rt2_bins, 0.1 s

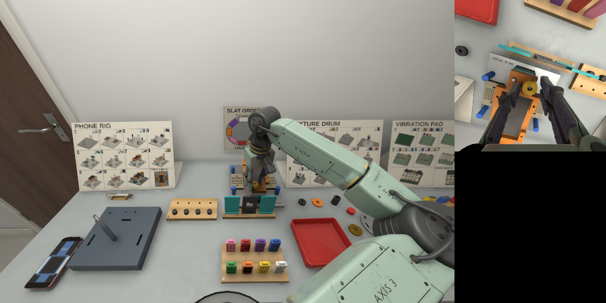R 647 -102 124, 0 0 -100, -30 95 0, 37. Base. Head 0 36. Camera 244 0 557, 81 0 -59, 0 -100 0

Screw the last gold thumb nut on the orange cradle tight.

0 128 128 128 128 128 134 218 128 128 128 128 128
